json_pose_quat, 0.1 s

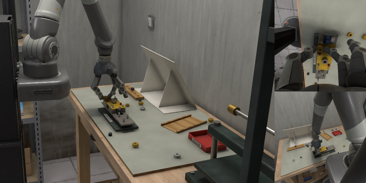R 357 207 105, 1 0 -100, 98 18 1, 20, tips 0 -23 176, 30 94 176, 0 20 178, -30 95 176. Base. Camera 55 -1498 707, 25 91 -32, 97 -25 3
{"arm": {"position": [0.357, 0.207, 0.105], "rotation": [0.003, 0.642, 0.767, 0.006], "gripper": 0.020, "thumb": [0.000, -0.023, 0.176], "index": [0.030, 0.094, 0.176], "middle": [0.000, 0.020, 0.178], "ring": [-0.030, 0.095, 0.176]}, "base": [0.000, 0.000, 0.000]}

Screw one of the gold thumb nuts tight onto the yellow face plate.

{"arm": {"rotation": [0.003, 0.675, 0.738, 0.005], "gripper": 0.005, "thumb": [0.000, -0.017, 0.174], "middle": [0.000, 0.011, 0.175]}}
